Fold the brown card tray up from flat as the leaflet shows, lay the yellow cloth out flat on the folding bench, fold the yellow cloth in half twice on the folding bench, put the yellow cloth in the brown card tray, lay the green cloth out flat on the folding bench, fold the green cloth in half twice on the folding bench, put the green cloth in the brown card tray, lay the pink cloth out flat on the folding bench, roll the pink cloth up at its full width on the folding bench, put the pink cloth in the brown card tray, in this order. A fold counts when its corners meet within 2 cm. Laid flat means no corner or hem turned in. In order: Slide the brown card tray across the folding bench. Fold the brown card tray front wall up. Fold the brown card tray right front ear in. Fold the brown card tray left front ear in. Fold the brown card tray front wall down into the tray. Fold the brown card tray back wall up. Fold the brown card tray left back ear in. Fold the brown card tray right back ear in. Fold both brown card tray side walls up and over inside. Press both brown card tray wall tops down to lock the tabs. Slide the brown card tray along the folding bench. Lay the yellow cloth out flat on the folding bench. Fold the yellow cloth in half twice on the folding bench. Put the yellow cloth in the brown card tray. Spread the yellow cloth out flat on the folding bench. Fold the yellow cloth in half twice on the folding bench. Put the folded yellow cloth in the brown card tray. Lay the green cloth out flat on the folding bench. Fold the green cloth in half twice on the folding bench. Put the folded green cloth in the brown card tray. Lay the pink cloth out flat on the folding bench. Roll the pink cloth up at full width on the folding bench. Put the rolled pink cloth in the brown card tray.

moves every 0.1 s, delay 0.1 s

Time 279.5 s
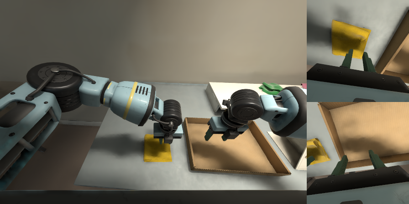C546 R567615305500600500600500499064e633548266 L513626306500600500600500500030e441543305 E500546

L497496499
L500500500
hold
L500502499500500500491
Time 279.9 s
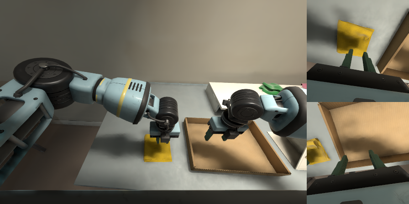C546 R567615305500600500600500499064e633548266 L511623305499600500600501500030e438541304 E500546

L502511495
L505520491500500500489
L506524490
L505524491500500500489
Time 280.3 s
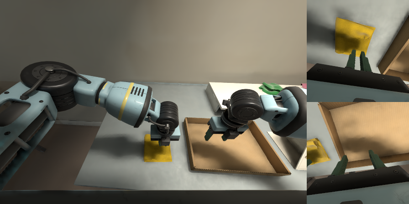C546 R567615305500600500600500499064e633548266 L512628303499600500600501500011e440544305 E500546

L505524491
L506523491
L504517494
L502511497
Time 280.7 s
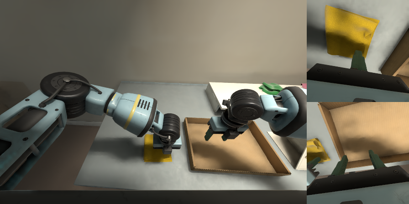C546 R567614305500600500600500499064e633548266 L514638299499600500600501500000e445551304 E500546

L500509499
L501508499
L502505498
L503501497
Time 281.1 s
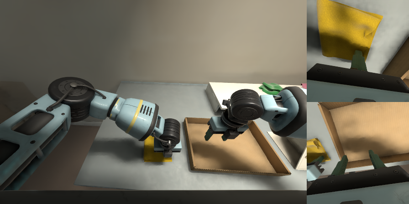C546 R567614305500600500600500499064e633548266 L515643298499600500600501500000e446554304 E500546

L503499496
L503499496
L503500497
L503500497
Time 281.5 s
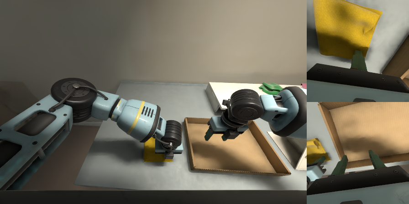C546 R567615305500600500600500499064e633548266 L516643297499600500600501500000e447554304 E500546

L502500498
hold
hold
L500488499
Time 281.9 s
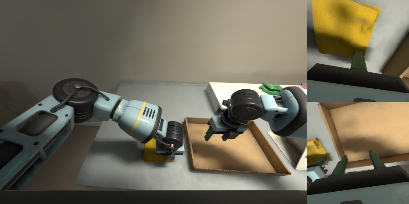C546 R567615305500600500600500499064e633548266 L517643296499600500600501500000e448555304 E500546

L499476499500500500514e497482502
L494474502500500500511e491479502
L488478504500500500518
L485480505
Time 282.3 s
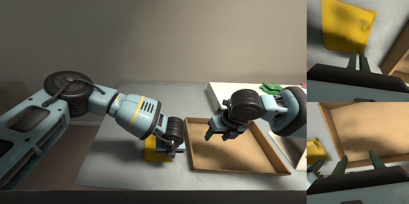C546 R567614305500600500600500499064e633548266 L516635296500600500600500500011e446549304 E500546

L484481504499500500512
L484479505
L486480505
L492488503
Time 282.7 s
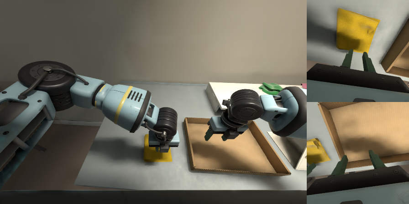C546 R567615305500600500600500499064e633548266 L509626298500600500600500500030e437542305 E500546

hold
L500500500
hold
R499499500 L497499500500500500503
R495498500 L481496501
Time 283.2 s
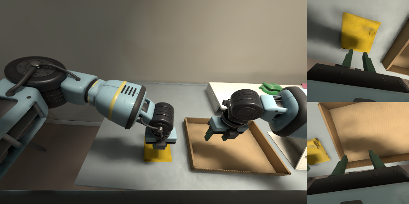C546 R567615305500600500600500499064e633548266 L507623299500600499600500500030e435540304 E500546

R490497500 L464492501500500500503
R488497500 L457490501
R486497500500500500503 L456490502500500500503e459487491
R474502501e484499521 L457490503e459487488
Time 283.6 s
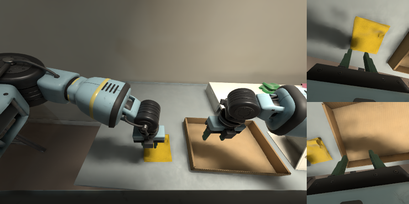C546 R564614305500600500600500499064e632548269 L494620299500600500600500500036e422537303 E500546

R461506501500500500495e473500532 L458489503500500501503
R454507502e467503535 L458488504
R453510501e464507534 L457491502
R454507502e462506531 L459490502
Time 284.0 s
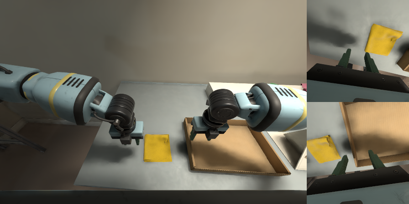C546 R549616305500600500600500499063e621549281 L475615300500600500600500500042e403532296 E500546

R454506502e460506528 L459489503500500500505
R454508502e459508525 L456490503
R453507503500499500497e457507522 L454489503500500501503
R452508503e455508520 L455488503
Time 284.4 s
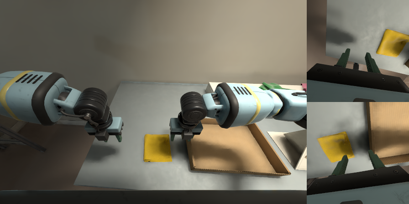C546 R528619306500600500600500499063e603552294 L456610302500600500600500500047e385530284 E500546

R453509502e455509516 L459489503
R462513500e464510511 L476494502
R472514501501500501500 L493497501500500500500
R478518501
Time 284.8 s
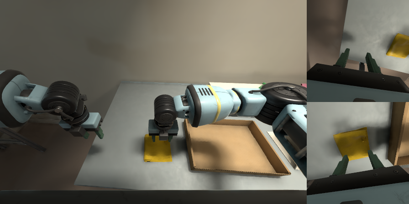C546 R508623307501600500600499500060e584556302 L440606303500600500600500500050e373531271 E500546

R478517501
R476517500
R477515500
R486509500
